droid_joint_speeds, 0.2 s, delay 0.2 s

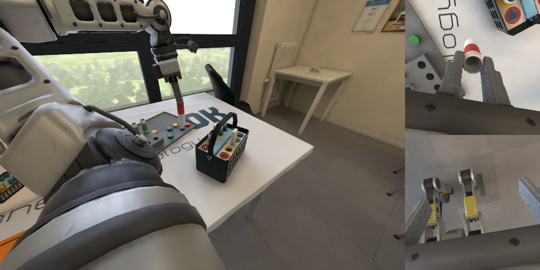R joints 107 49 -70 112 -65 115 -109, 351 -198 1047, 0 0 -100, 0 -100 0, 110. L joints 41 133 -36 111 -52 82 -24, 252 488 1024, 17 -4 -98, -29 -96 -1, 23. Torso joints 303. Base. Head 58 36. Camera 86 74 1191, 43 69 -59, 85 -53 0

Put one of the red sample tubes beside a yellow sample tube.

[0.00, 0.00, 0.00, 0.00, 0.00, 0.00, 0.00, 0.00, -0.44, -0.02, 0.55, 0.34, 0.03, -0.29, 0.70, 1.00, 0.000, 0.000, 0.000, 0.00, 0.00, 0.00]
